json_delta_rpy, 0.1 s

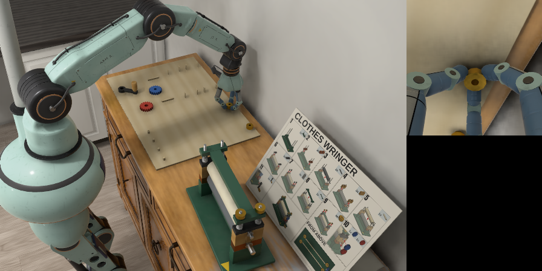R 634 75 24, 0 0 -100, 97 -23 0, 19, tips 0 -17 146, 16 9 146, -15 8 145. Base. Camera -50 -1070 1061, 33 67 -67, 90 -44 1

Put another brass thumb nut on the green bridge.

{"arm": {"position": {"x": -4.8, "y": -6.0, "z": 10.1}, "rotation": {"roll": 0.0, "pitch": 0.0, "yaw": 2.4}, "grip": 0.03}}
